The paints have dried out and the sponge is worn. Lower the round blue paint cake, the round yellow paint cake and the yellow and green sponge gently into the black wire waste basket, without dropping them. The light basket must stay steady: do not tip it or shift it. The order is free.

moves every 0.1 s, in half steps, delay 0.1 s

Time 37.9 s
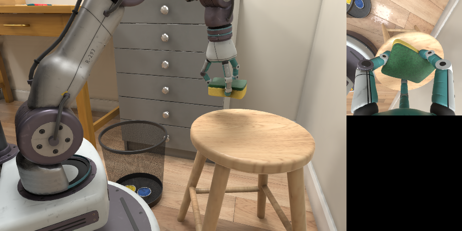C523 R532547411515598511591490460058t500467624i533519624m469518624e477486371

R401496560502492504500
R401496560502490506500
R401498560502490506500
R403500560502492506500
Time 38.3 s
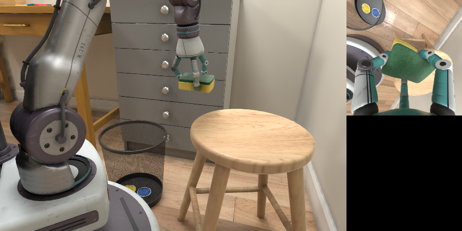C523 R512546422512599513594493466058t500467624i533519624m469518624e468483373

R403500560502492506500
R403506560500492506500
R403516560500492504500
R405530559500492504500
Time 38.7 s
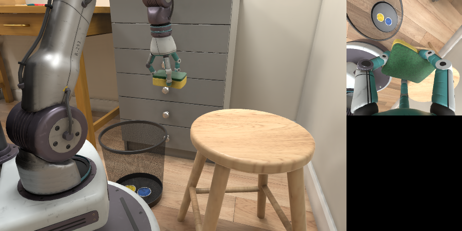C523 R493548434508599513596497471058t500467624i533519624m469518624e461483377

R409544555500490504500
R416560549500490504500
R424572546500492504500
R435584541500492502500
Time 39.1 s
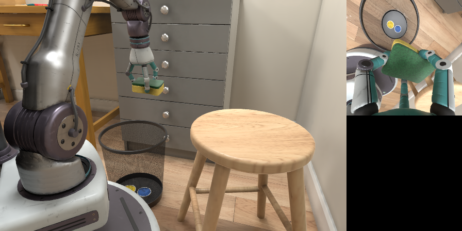C523 R476560444504599513597499477058t500467624i533519624m469518624e457486385

R445592534500492502500
R456600527500492502500
R464602523500492500500
R472606518500492500500
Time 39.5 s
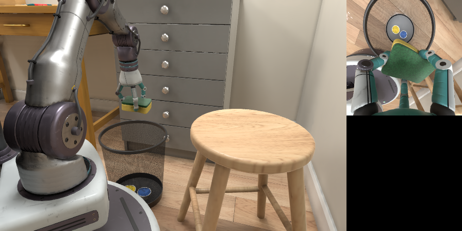C523 R467577450503599512598499482058t500467624i533519624m469518624e456491393

R477608512498492500500
R483610509498492500500
R485612507500492500500
R492610503500492500500
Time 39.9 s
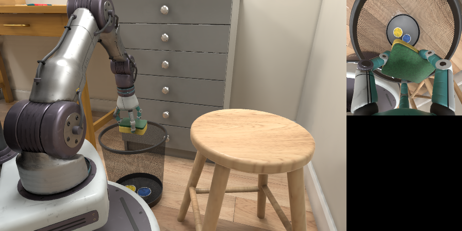C523 R463603453502599510599499489058t500467624i533519624m469518624e455505407

R496608500
R498608500
R500610500
R500610500
